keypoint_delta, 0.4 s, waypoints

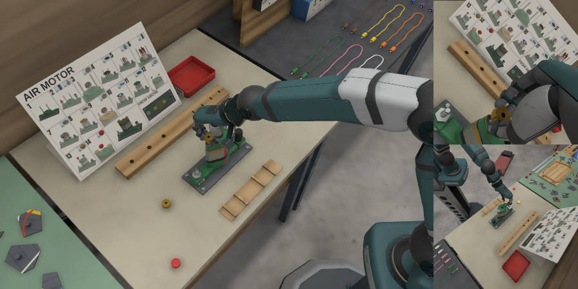R -23 792 582, -2 100 2, -81 -3 59, 17, tips 15 28 124, 22 60 125, 4 61 126. Base. Camera 964, 0 82 58, 100 0 0

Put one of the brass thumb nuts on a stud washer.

R500507500488499509512500492t501511497i499495499m501494498 B500500500
